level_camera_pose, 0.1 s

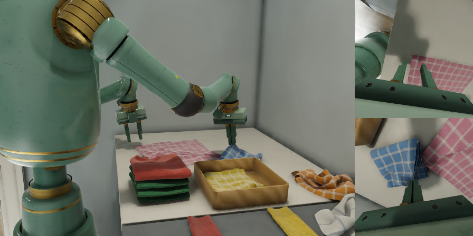R 201 356 1114, 14 99 9, -92 10 38, 2. L -168 379 1225, 11 99 9, 93 -14 33, 36. Base. Camera 1222, 0 24 97, 100 -1 0
R550589529514599509408510538002 L458595556511599509593486533036 B500500500

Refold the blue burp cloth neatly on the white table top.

R549588528513599509406509532000
